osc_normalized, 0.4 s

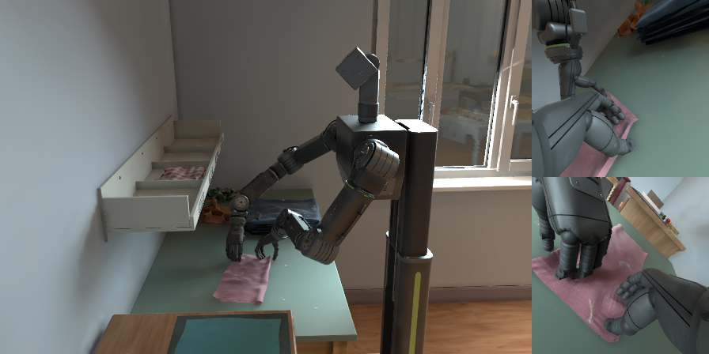R 491 -163 15, 0 0 -100, 16 99 0, 41, tips 12 13 104, 18 66 105, 3 66 106, -10 67 103, -23 69 92. L 378 -149 14, 0 0 -100, -87 49 0, 33, tips 12 -16 104, 18 -61 105, 3 -62 105, -10 -62 102, -23 -64 91. Base. Camera 425 1480 867, -3 -95 -31, -100 3 -2

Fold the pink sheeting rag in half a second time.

[-0.004, 0.000, -0.033, 0.000, 0.000, 0.000, -0.01, 0.000, 0.000, 0.000, 0.000, 0.000, 0.000, 0.000, 0.000, 0.000, 0.000, 0.000, 0.000, 0.000, 0.000, 0.000, -0.007, 0.003, -0.034, 0.000, 0.000, 0.000, 0.19, 0.000, 0.000, 0.000, 0.000, -0.009, 0.001, 0.000, 0.000, 0.000, 0.000, 0.000, 0.000, 0.000, 0.000, 0.000, 0.000, 0.000, 0.000]
